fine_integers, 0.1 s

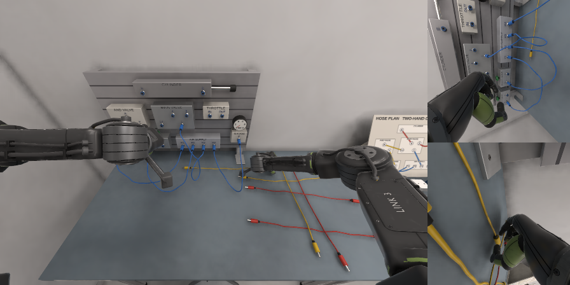R 595 -310 856, -1 -71 -71, 100 -1 0, 13, tips 17 27 106, 17 67 108, 6 44 74, -10 40 66, -21 39 60. L 433 227 1123, 24 67 -71, -90 42 9, 13, tips 18 -27 107, 17 -67 108, 6 -44 75, -10 -40 66, -21 -39 60. Base. Head 0 40. Camera 109 0 1441, 76 0 -65, 0 -100 0
59468,-31017,85615,17684,17519,-7370,1299,1741,2739,10626,1720,6688,10798,639,4388,7418,-971,4033,6611,-2090,3867,5988,43274,22657,112315,-12775,20931,6347,1291,1750,-2732,10657,1731,-6678,10785,641,-4367,7455,-976,-4023,6635,-2099,-3900,5959,0,0,0,-5,7002

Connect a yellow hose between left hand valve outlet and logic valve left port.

59472,-31008,85192,17682,17530,-7370,1304,1667,2674,10650,1675,6698,10838,636,4407,7353,-973,4044,6653,-2071,3859,5990,43271,22654,112322,-12776,20928,6346,1342,1758,-2676,10702,1726,-6681,10779,639,-4368,7466,-986,-4031,6608,-2068,-3896,5997,4,4,-2,2,7003
